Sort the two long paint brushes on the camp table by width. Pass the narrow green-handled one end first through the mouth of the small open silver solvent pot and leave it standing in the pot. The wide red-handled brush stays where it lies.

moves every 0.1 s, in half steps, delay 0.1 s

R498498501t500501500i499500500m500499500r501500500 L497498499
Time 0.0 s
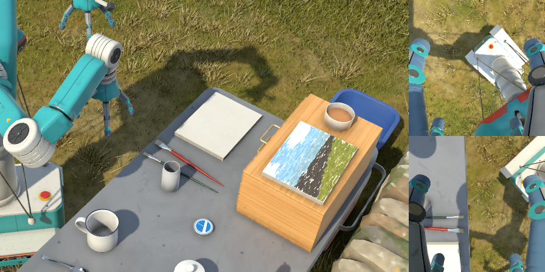C545 R468817583500600500480500598126t500427623i572500623m500572623r428500623e429795531 L448807666500600500520500402126t500573623i573500623m500427623r427500623e435776734

R503498501500496500500t500509500i491500500m500491500r509500500
R509502500500488500500t500512500i488500500m500488500r512500500e504498503 L498496501
R521508501501478502500t500511499i489500499m500489499r511500499e506498503
R529512503501470502500t500508499i490500499m500490499r510500499e513502507
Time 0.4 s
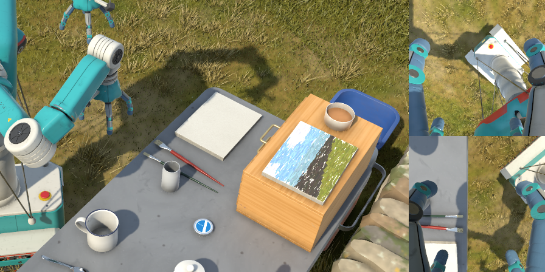C545 R470818583500600500475500597111t500438623i562500624m500562624r438500624e430795532 L448807666500600500520500402126t500573623i573500623m500427623r427500623e435776734

R539514505501464502500t500506500i489500500m500489500r511500500e520502512
R547514505501458502500t500505500i488500500m500488500r512500500e525494518
R554514504502454504500t500505500i488500500m500488500r512500500e529496521
R556512504502454504500t500506500i488500500m500488500r512500500e531492525
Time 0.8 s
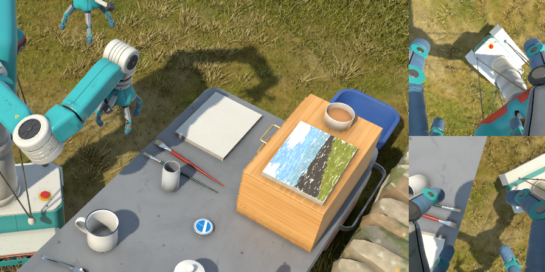C545 R479822585497600500448498586090t500446623i549500623m500549623r451500623e434795535 L448807666500600500520500402126t500573623i573500623m500427623r427500623e435776734

R559512505501452502500t500508500i488500500m500488500r512500500e532492526
R559510505499454503500t500509500i488500500m500488500r512500500e535488532
R559512505499454503500t500509500i488500500m500488500r512500500e536486535
R562514506499452503500t500512500i489500500m500489500r511500500e536486538
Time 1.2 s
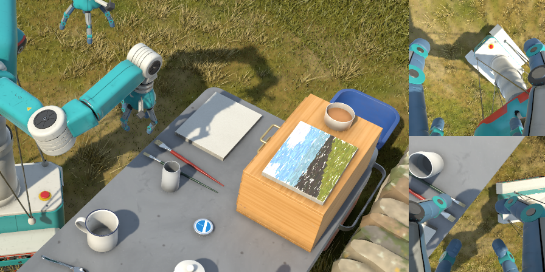C545 R492825586494600499423496563066t500456623i535500623m500535623r465500623e441793541 L448807666500600500520500402126t500573623i573500623m500427623r427500623e435776734

R562514506500452500500t500512500i495500500m500495500r505500500e533488537
R561514504498454501500t500512500i496500500m500496500r504500500e535498541
R556516504498454501500t500504499i493500498m500493498r507500498
R555524505499454503500t500514495i476500490m500476490r524500490
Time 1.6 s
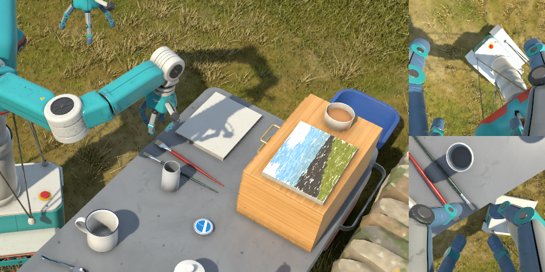C545 R505829587493600497406494533044t500470623i527500623m500527623r473500623e449791550 L448807666500600500520500402126t500573623i573500623m500427623r427500623e435776734

R555526505498452501500t500502499i497500499m500497499r503500499
R552530504496452502500t500511497i488500495m500488495r512500495
R547534503496454502500t500498503i512500505m500512505r488500505
R542540503496454502500
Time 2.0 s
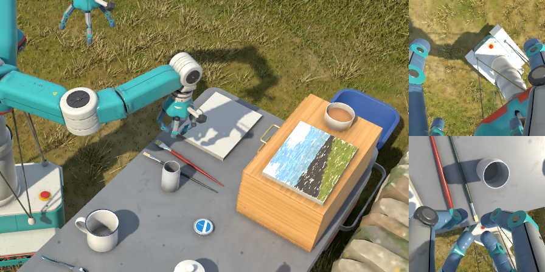C545 R517836588492599493400492499021t500479620i514500619m500514619r486500619e456794560 L448807666500600500520500402126t500573623i573500623m500427623r427500623e435776734

R541554501498462501500i511500504m500511504r489500504
R539574502500476500500
R531584499499488498500t500499500
R519584497
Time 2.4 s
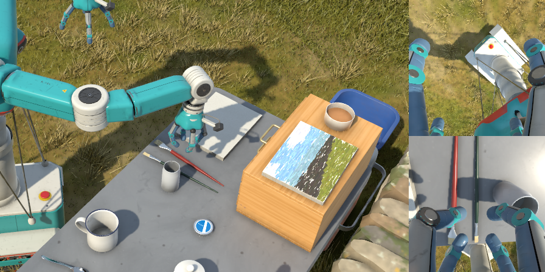C545 R525847589493599490403491477036t500475623i525500623m500525623r475500623e461800569 L448807666500600500520500402126t500573623i573500623m500427623r427500623e435776734

R510570497
R503554496
R499532498
hold
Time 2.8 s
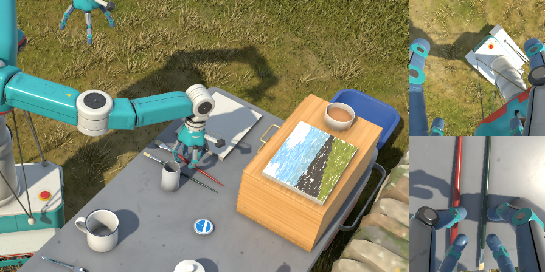C545 R528864588493599489404491475037t500474623i525500623m500525623r475500623e462807573 L448807666500600500520500402126t500573623i573500623m500427623r427500623e435776734

R498498501
hold
hold
hold
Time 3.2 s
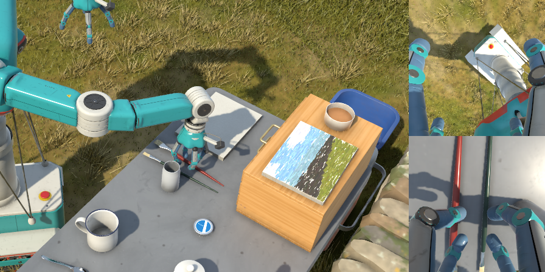C545 R528865588494599489404491475037t500474623i525500623m500525623r475500623e462808573 L448807666500600500520500402126t500573623i573500623m500427623r427500623e435776734

hold
R497494499
R497492499
R497494499
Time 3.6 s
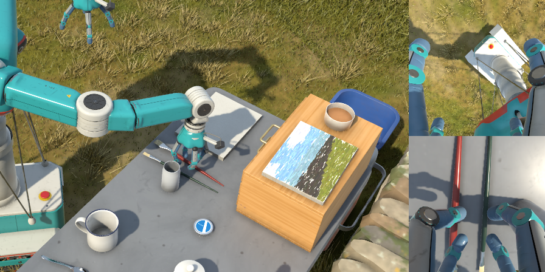C545 R528865588494599489404491475037t500474623i525500623m500525623r475500623e462808573 L448807666500600500520500402126t500573623i573500623m500427623r427500623e435776734

hold
hold
R497498499
R495500498
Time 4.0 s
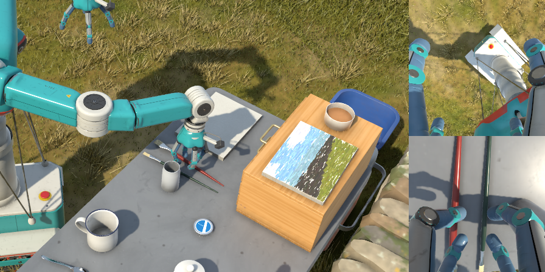C545 R528864588494599489404491475037t500474623i525500623m500525623r475500623e462808572 L448807666500600500520500402126t500573623i573500623m500427623r427500623e435776734

R491504496
R491506496502500499500
R491504496
R491504496502500499500t500502500i498500500m500498500r502500500
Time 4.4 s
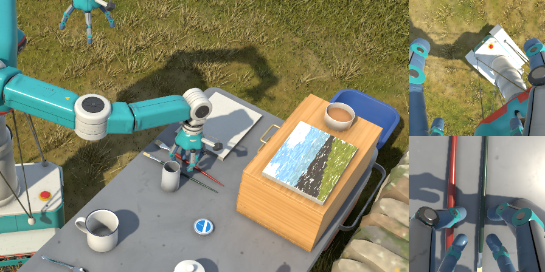C545 R527866587494599490403492475037t500474623i525500623m500525623r475500623e461809570 L448807666500600500520500402126t500573623i573500623m500427623r427500623e435776734

R493504495502502499500t500503499i496500499m500496499r504500499
R493506495t500501500i499500500m500499500r501500500
R491506496t500503499i496500498m500496498r504500498
R491506496502500499500t500501500i499500500m500499500r501500500
